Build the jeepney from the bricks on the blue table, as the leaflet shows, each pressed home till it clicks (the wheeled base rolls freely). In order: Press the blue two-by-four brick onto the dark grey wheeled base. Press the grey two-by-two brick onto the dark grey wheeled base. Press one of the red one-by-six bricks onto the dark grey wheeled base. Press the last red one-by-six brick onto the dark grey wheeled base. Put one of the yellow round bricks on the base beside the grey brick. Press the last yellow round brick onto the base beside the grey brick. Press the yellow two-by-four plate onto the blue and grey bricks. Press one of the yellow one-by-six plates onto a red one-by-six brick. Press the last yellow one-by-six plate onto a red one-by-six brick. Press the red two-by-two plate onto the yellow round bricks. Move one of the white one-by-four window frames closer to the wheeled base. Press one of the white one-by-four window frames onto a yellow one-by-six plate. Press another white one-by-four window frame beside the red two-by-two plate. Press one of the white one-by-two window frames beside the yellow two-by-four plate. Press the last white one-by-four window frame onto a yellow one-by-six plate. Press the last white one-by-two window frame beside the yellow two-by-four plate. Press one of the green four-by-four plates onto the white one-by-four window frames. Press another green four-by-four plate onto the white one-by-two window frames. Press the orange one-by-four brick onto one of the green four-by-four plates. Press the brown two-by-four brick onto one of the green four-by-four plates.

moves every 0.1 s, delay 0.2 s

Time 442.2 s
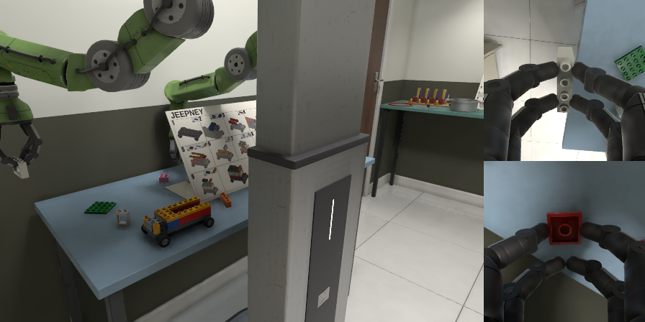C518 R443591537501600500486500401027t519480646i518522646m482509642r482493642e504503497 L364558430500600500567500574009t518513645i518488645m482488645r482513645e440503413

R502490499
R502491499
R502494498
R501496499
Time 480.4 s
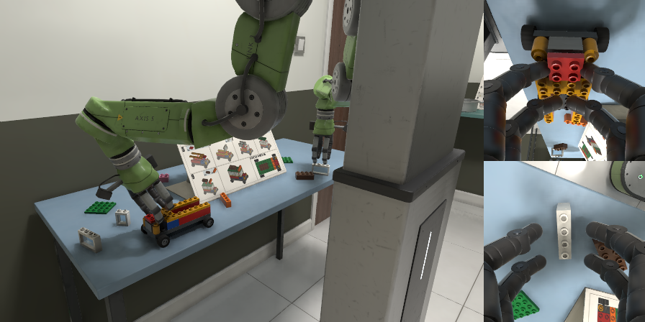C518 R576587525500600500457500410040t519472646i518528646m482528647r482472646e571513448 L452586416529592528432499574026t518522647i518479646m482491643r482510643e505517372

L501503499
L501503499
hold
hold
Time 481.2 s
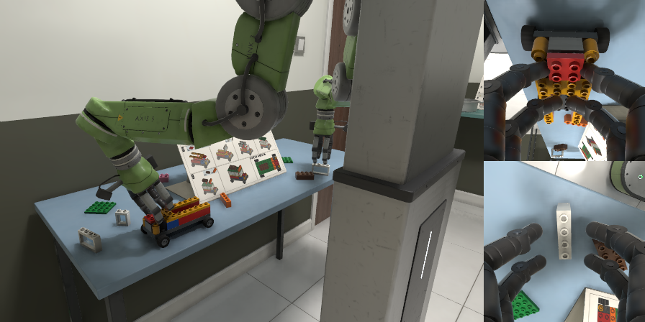C518 R577587525500600500457500410040t519472646i518528646m482528647r482472646e571513448 L452586416529592528432499574026t518521646i518479646m482491643r482510643e505517372

L501501499t500488496i500516495m500503499r500497499
L501500499t500486495i500518494m500505498r500495498
Lt500485495i500519494m500505498r500495498
L501500499t500493498i500510497m500502499r500498499
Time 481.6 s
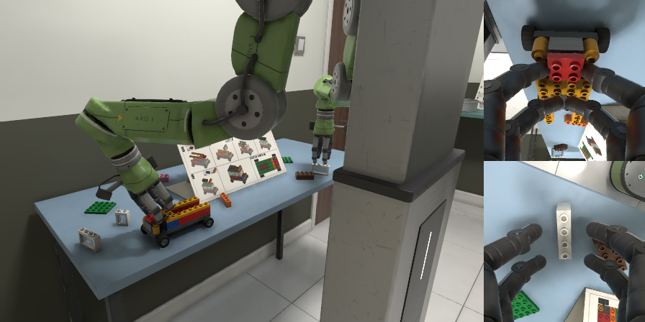C518 R576587525500600500457500410040t519472646i518528646m482528647r482472646e571513448 L452586416529592528432499574026t518522646i518479646m482493641r482508642e505517372

Lt500501500i500500501m500498500r500502500
Li500499500m500497501r500503501
Lt500502500i500498500m500497501r500503501
Lt500502500i500497500m500497501r500503501
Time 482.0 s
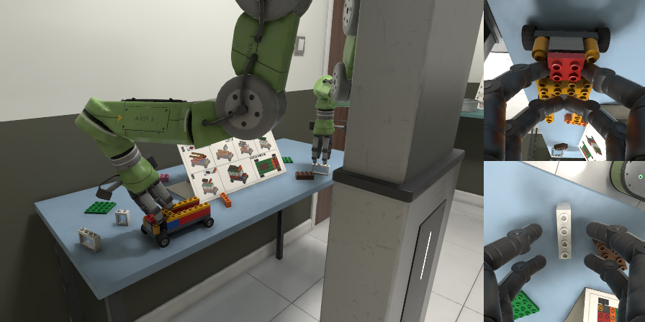C518 R576587525500600500457500410040t519472646i518528646m482528647r482472646e571513448 L452586416529592528432499574028t518523646i518479646m482492641r482508641e505517372

Lt500502500i500496500m500496500r500504500
Lt500508500i500491500m500485502r500514502
Lt500507500m500484503r500516503
Lt500504500i500495500m500485503r500514503
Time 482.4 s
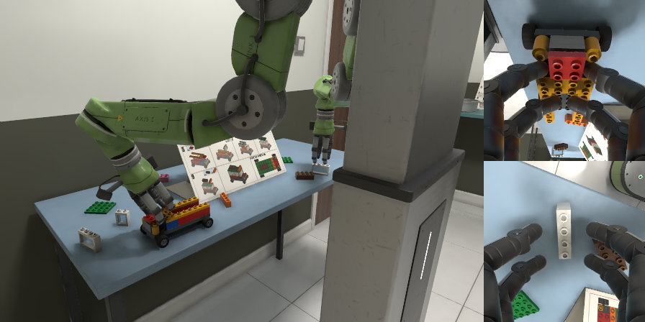C518 R576587525501600500457500410040t519472646i518528646m482528647r482472646e571513448 L452586416529591528432499574036t518527646i518475646m482487642r482514642e505517372

Lm500491502r500509502
Lt500499500m500495501
Lt500499500m500497501r500503501
Lm500498501
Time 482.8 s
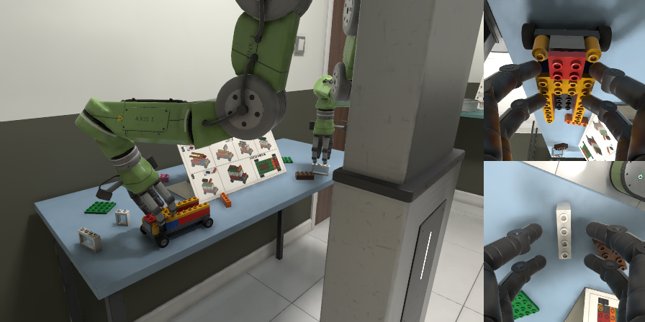C518 R576587525500600500457500410040t519472646i518528646m482528647r482472646e571513448 L452586416529591528432499574045t518531646i518470646m482472646r482528646e505517372

hold
L500499500
hold
L500498499
L501496499
L501495499
L501495499
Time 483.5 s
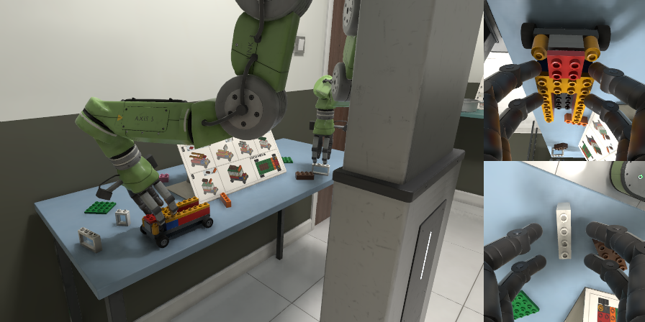C518 R576587525501600500457500410040t519472646i518528646m482528647r482472646e571513448 L452585416529591528432499574044t518530646i518470646m482470647r482529646e505517372

L501495499499500501500
L501495500496501504500
L500495500494501506500
L500496500493500507500
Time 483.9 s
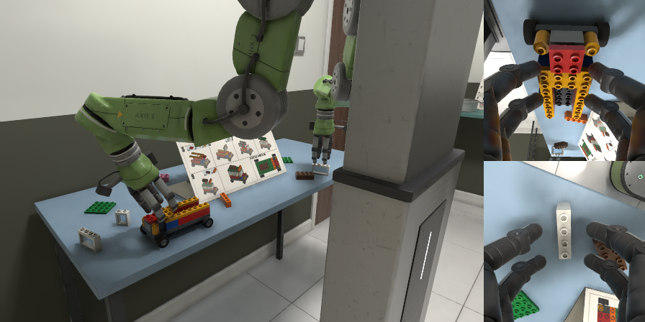C518 R576587525501600500457500410040t519472646i518528646m482528647r482472646e571513448 L452583416528592527432499574044t518530646i518470646m482470647r482529646e506517372

L501498499494500507500
L501499499496501505500
L500499500497500503500
hold
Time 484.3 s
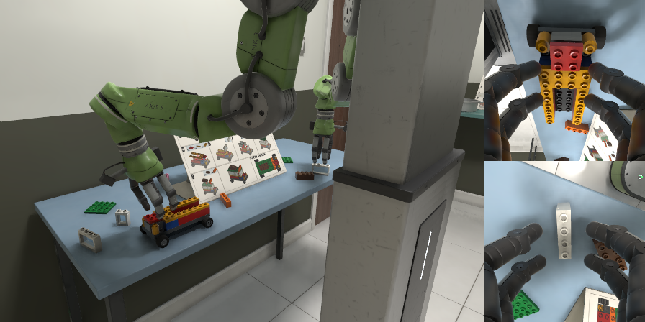C518 R576587525500600500457500410040t519472646i518528646m482528647r482472646e571513448 L452582415518597517433499575044t518530646i518470646m482470647r482529646e508516370

L500500499500500500500
hold
hold
Lt500499500i500501500m500502500r500498500
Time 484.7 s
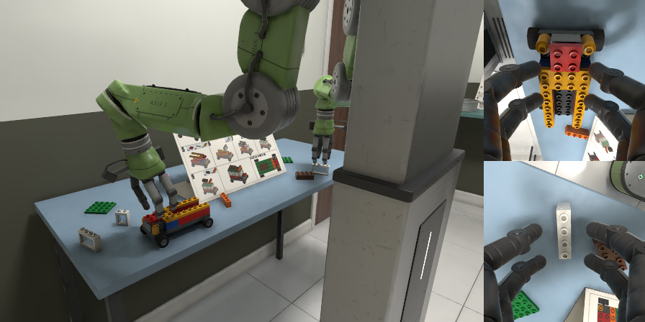C518 R576587525501600500457500410040t519472646i518528646m482528647r482472646e571513448 L452582415518597516433500574044t518530646i518470646m482470647r482529646e508516369

Lt500494499i500508499m500509499r500492499
Lt500499500i500502500m500502500r500498500
Lt500494499i500509498m500509498r500492498
Lt500499501i500500501m500501501r500500501
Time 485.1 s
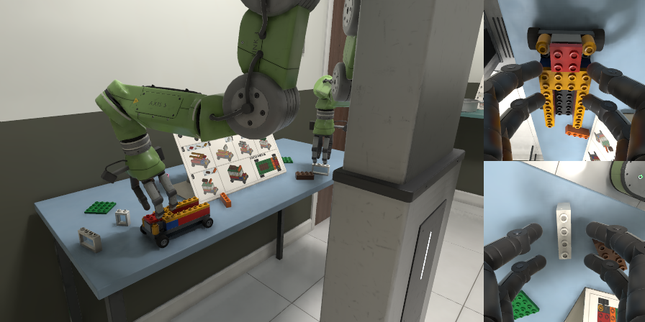C518 R576587525500600500457500410040t519472646i518528646m482528647r482472646e571513448 L452582415518597516433500574036t518527646i518474646m482475646r482525646e508516369

Lt500496501i500503501m500502501r500498501
Lt500498500i500503500m500503500r500497500
Lt500489496i500516495m500516494r500484495
Lt500497499i500502499m500503499r500497499
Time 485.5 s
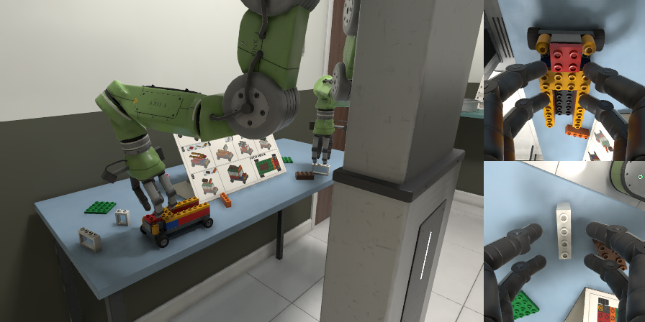C518 R576587525500600500457500410040t519472646i518528646m482528647r482472646e571513448 L452582415518597516433500574031t518524647i518477646m482477647r482523646e508516369

Lt500501501i500497501m500496501r500503501
Lt500500502i500498503m500498503r500502503
L500500499
Lt500496501
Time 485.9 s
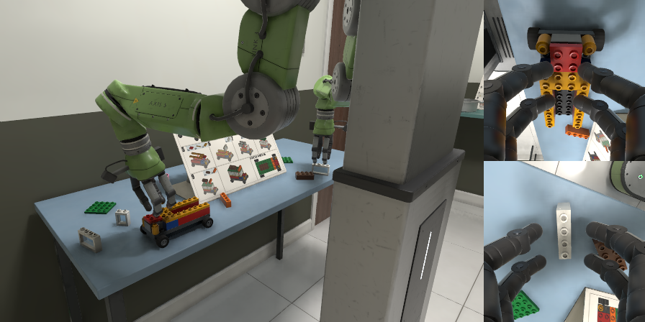C518 R576587525500600500457500410040t519472646i518528646m482528647r482472646e571513448 L452582415518597516433500574025t518521646i518480646m482480646r482520646e508516369

Lt500498499i500502499m500502499r500497499
Lt500492497i500511496m500511496r500489496
Lt500498499i500503499m500502499r500497499
Lt500493498i500509497m500509497r500491497
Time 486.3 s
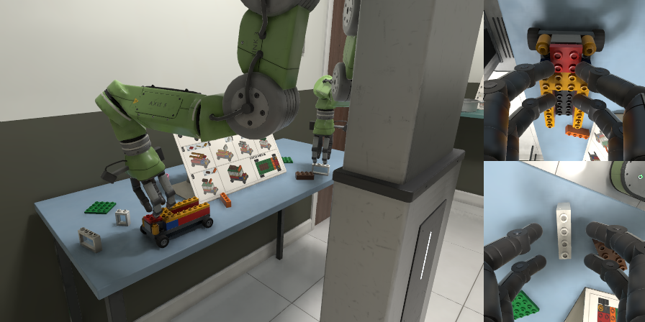C518 R576587525500600500457500410040t519472646i518528646m482528647r482472646e571513448 L452582415518597516433500574015t518516645i518485645m482486645r482514646e508516369

L499500499t500500502i500499502m500499502r500501502
Lt500499502i500500502m500500502r500500502
Lt500499502i500499503m500499503r500501503
Lt500496498i500506498m500506498r500494498
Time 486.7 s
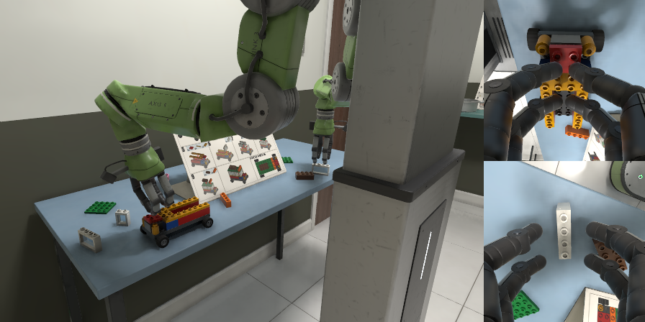C518 R576587525500600500457500410040t519472646i518528646m482528647r482472646e571513448 L452582415518597516433500574008t518512646i518488646m482489646r482511646e508516370

Lt500487494i500518491m500518491r500481491
Lt500496500i500503500m500503500r500496500
Lt500500502i500499503m500500502
Lt500500502i500499503r500499502
Lt500497501i500503501m500503501r500497501
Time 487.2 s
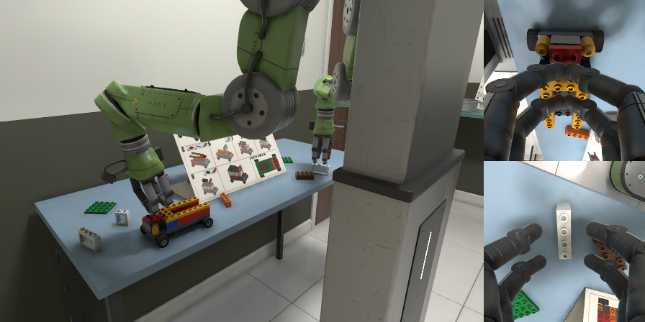C518 R576587525500600500457500410040t519472646i518528646m482528647r482472646e571513448 L452582415518597516433500574000t518507645i518493645m482493645r482506645e508516370

Lt500495498i500507497m500507497r500493497
Lt500487493i500519490m500519490r500480489
Lt500479488i500530481m500531481r500469480
Lt500477487i500532479m500533479r500467478
Li500532479
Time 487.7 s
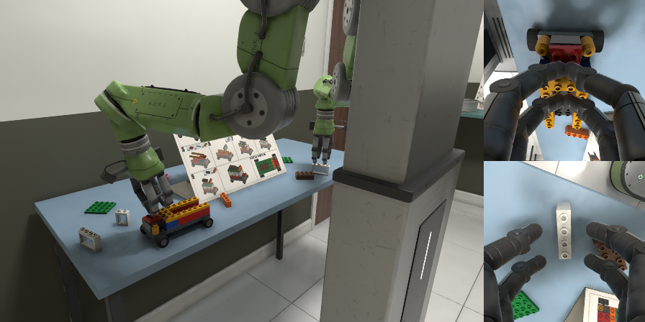C518 R576587525500600500457500410040t519472646i518528646m482528647r482472646e571513448 L452582415518597516433500574000t518504646i518495646m482495646r482505646e508516370

Lt500478487m500532479
hold
L500500499
L500501499
L500502499
L500502499
L500503499
L501503499
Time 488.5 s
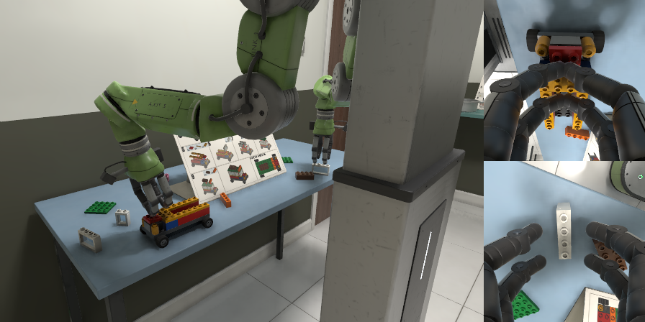C518 R576587525500600500457500410040t519472646i518528646m482528647r482472646e571513448 L451583415518597516433500574000t518504646i518495646m482495646r482505646e508517370

L501504499
L501505499
L501506499
L501507499
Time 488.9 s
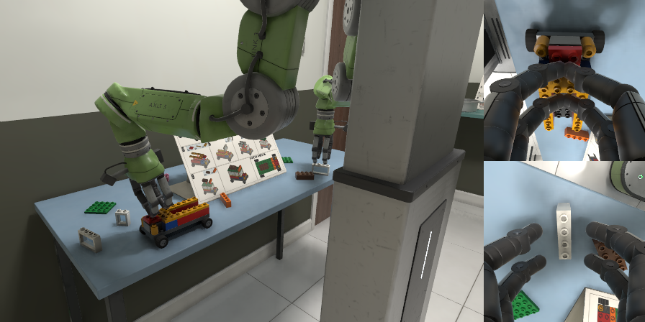C518 R577587525500600500457500410040t519472646i518528646m482528647r482472646e571513448 L451584415517597516433499574000t518504645i518495646m482495646r482505646e508517370

L502508498
L502508498
L502509498
L503510498
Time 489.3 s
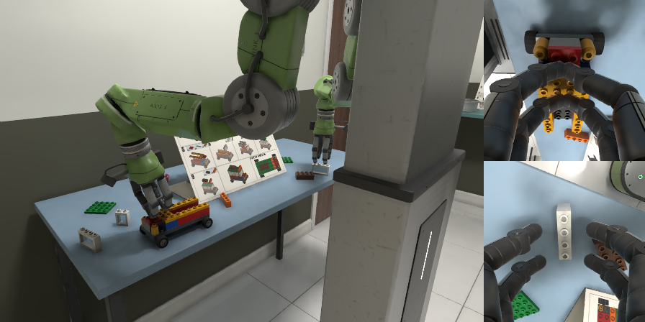C518 R577587525500600500457500410040t519472646i518528646m482528647r482472646e571513448 L451584415516597516433499574000t518504645i518494646m482495646r482505646e508517370

L503510498
L503511498
hold
hold
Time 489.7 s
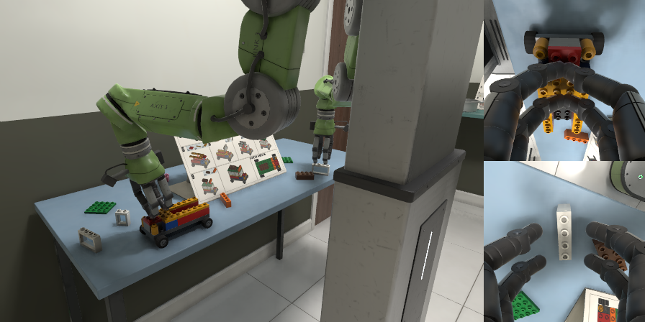C518 R577587525500600500457500410040t519472646i518528646m482528647r482472646e571513448 L451584415516597516433498574000t518503645i518494646m482495646r482505646e508517370

hold
R498500500 L503510498
R498501500 L503509498
R498503500 L502507498
R498505499 L502505499
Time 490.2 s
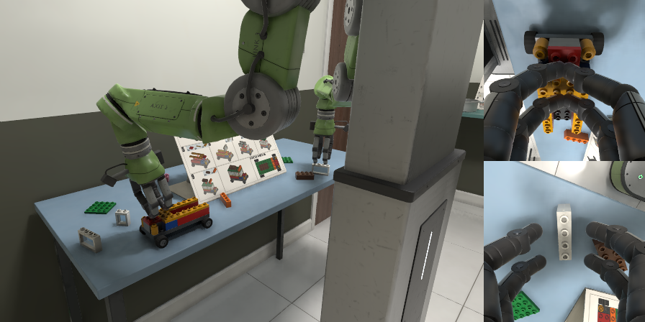C518 R577587525500600500457500410040t519472646i518528646m482528647r482472646e571513449 L451584415516597516433499574000t518503645i518494646m482495646r482505646e508517370

R498506499 L502502499
R499507499 L502499499
R499507500 L501496499
R500507500 L500492499
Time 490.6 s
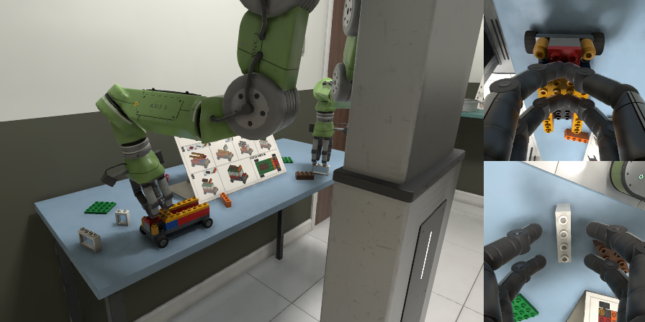C518 R576589525500600499457500410040t519472646i518528646m482528647r482472646e571514449 L451584415517597516433499574000t518504645i518494646m482495646r482505646e508517370

R500506500500499500500 L499486499500499500500
R500506499 L498483499499497500500i500532480r500468479
R500504499 L494487497498492499500t500485491i500524486m500524486r500475485
R500502499 L490493497497486499500t500496497i500509495m500509495r500491495
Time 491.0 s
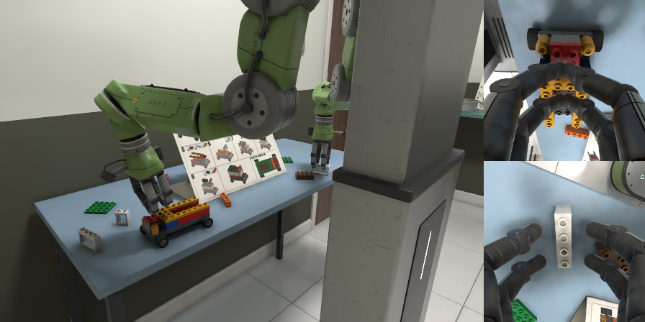C518 R576592525501600499458500409040t519472646i518528646m482528647r482472646e571514450 L451580415517597516432500574000t518504645i518495646m482495646r482505646e508516370

L488498496496483499500t500506501i500496500m500495500r500505500
L488500496495483499500t500504501i500496501m500496501
R500500499 L488501496496484499500t500506501i500494501m500494501r500506501
L488501496496484500500r500504501
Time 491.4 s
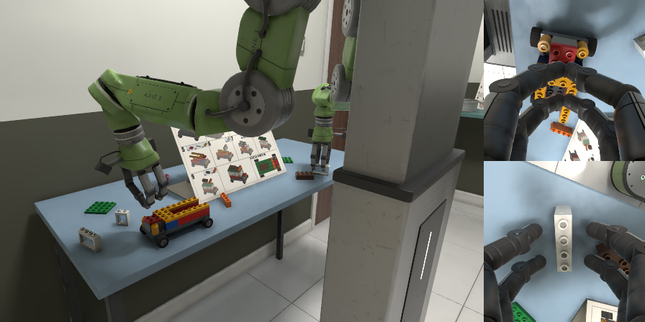C518 R576593525501600499458500409040t519472646i518528646m482528647r482472646e571514450 L447577414515598514419504558000t518507646i518493646m482493646r482507646e505516371

L488501496496483500500t500504500i500495500m500495500r500505500
L488502496496483500500i500497500m500498500r500503500
L488502496496483500500t500503500i500496500m500497500r500504500
L488502496496483500500m500497500
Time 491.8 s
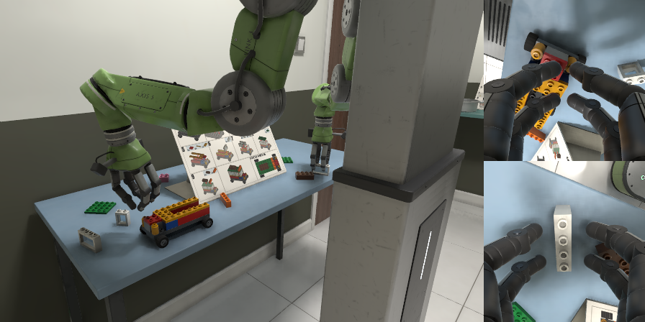C518 R576593525501600499458500409040t519472646i518528646m482528647r482472646e571514450 L442578413513598512407508537009t518513647i518488647m482488647r482512647e502516373

L488501496497483500500t500503500i500497500m500496500r500503500
L488501496497483500500
L489501496497483501500t500503500i500497500m500497500r500503500
L489501496497483501500
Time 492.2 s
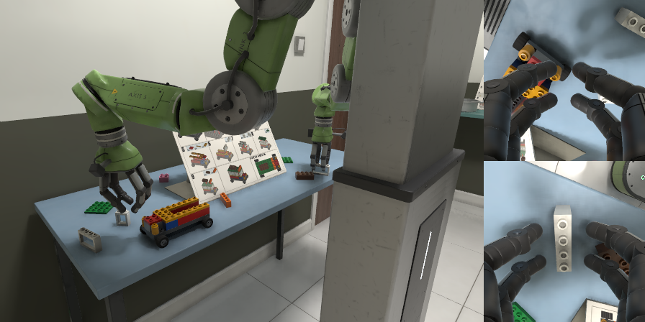C518 R576593525501600499458500409040t519472646i518528646m482528647r482472646e571514450 L436579411511599510401509512015t518516647i518484647m482484647r482516647e499516374

L489501496497484501500t500503500i500497500m500497500r500503500
L488501496497484501500r500503500
L488501496497483500500t500503500i500497500m500497500r500503500
L488501496497483500500
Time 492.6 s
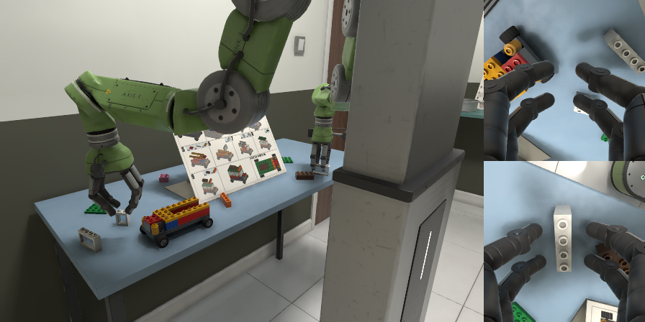C518 R576593525501600499458500409040t519472646i518528646m482528647r482472646e571514450 L431579410508599508401508487021t518519647i518481647m482481647r482518647e497516375

L488501496497483501500t500503500i500497500m500497500r500502500
L488501495497483501500i500497500r500502500
L488501495498483501500t500502500m500497500r500503500
L488501496498483502500t500502500i500498500r500503500e493503502
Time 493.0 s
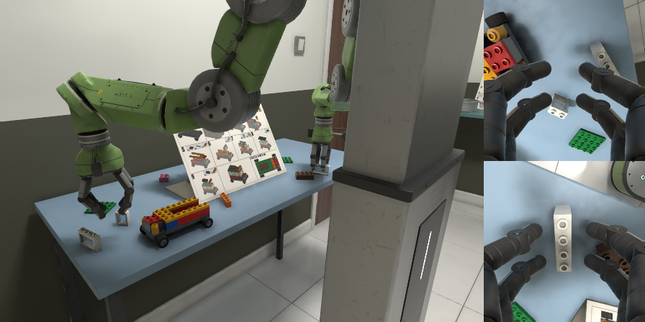C518 R576593525501600499458500409040t519472646i518528646m482528647r482472646e571514450 L425580408506600504409507460028t518522647i518478647m482478647r482521647e493515377

L489502496498483502500t500502500i500498500m500498500r500503500
L489501496498483501500t500502500i500498500m500498500
L488501496498483501500t500503500i500497500m500497500r500502500
L488502496498483502500r500502500
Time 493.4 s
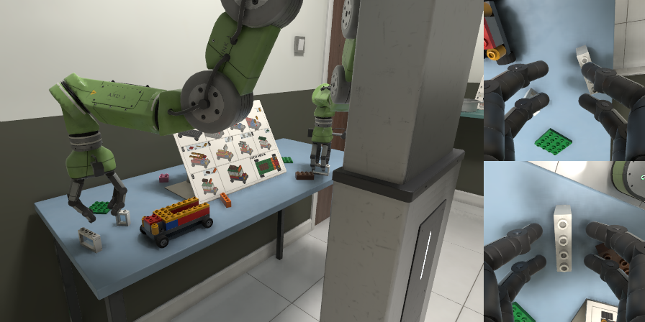C518 R576593525501600499458500409040t519472646i518528646m482528647r482472646e571515450 L420581407503600503420504441032t518524647i518476647m482476647r482524647e490516378

L488504496498483502500t500503500i500497500m500497500r500503500
L489507496498484502500
L493511497499489501500
L496513498500494501500
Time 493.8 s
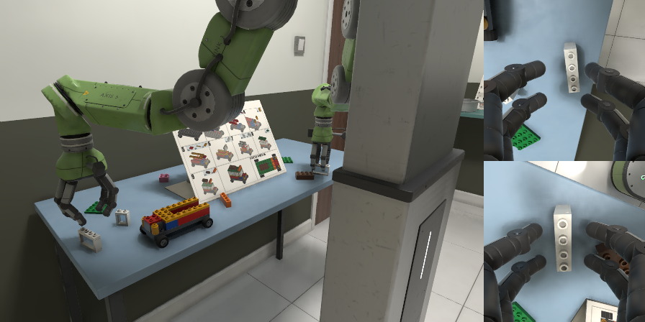C518 R576593525501600499458500409040t519472646i518528646m482528647r482472646e571515450 L415583406501600500437501422038t518527647i518473647m482473647r482527647e486515379

L499511499
L500507499
hold
L501501499
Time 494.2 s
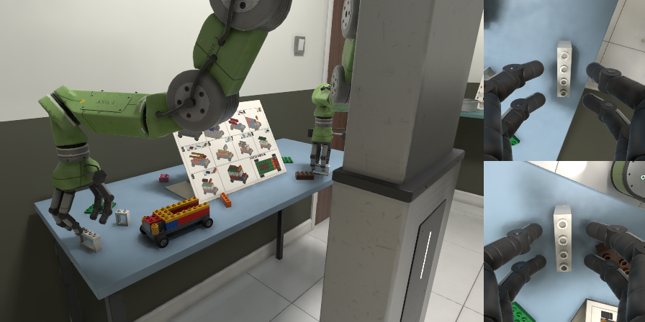C518 R576593525501600499458500409040t519472646i518528646m482528647r482472646e571515450 L413588405500600500444500417039t518528647i518472647m482472647r482528647e485516379

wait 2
Rt500501500i500499500m500499500r500501500
Rt500504500i500494499m500494499r500506499 L501501499
R501500500t500501500i500498500m500498500r500502500 L501503499
R502500500t500502499i500496499m500496499r500504499 L502505499t500499500r500499500
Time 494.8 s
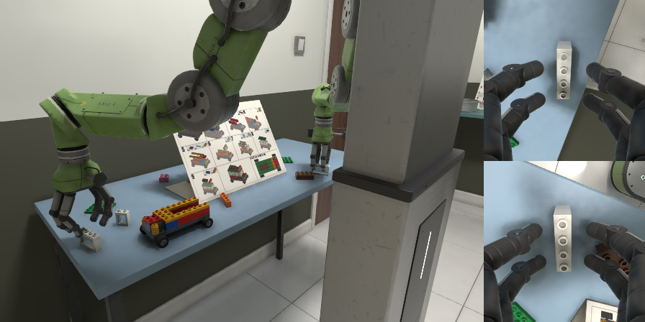C518 R576593525501600499458500409040t519472646i518528646m482528647r482472646e571515450 L413588405500600500444500417039t518528647i518472647m482472647r482528647e485516379

Rt500510497i500486496m500486496r500514496 L502506499
R501499499t500504501i500496501m500496501r500504501 L502506499t500497500i500503500m500503500r500497500
R501499499 L501505499t500497499i500505499m500505499r500495499
Rt500500501i500499501m500499501r500501501 L501505499t500492498i500512497m500512497r500488497
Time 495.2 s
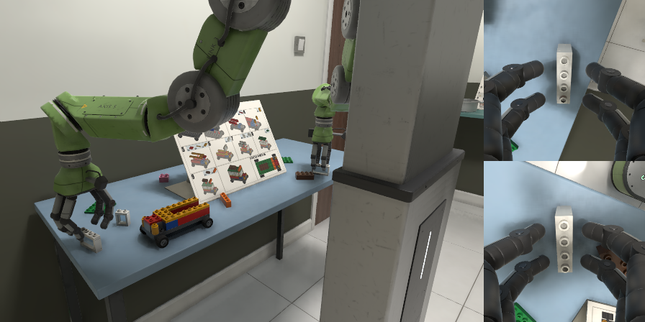C518 R576594525501600499458500409024t519479645i518519644m482519645r482482644e571515450 L414591405500600500444500417039t518527647i518472647m482472647r482527647e486516379

Rt500500501i500501500m500501500r500498500 L501504499t500496500i500504500m500504500r500496500
Ri500501500m500501500 L501503499t500496499i500507498m500507498r500493498
Rr500497501 Lt500501501i500499501m500499501r500502501
L500501500t500498499i500504499m500504499r500496499
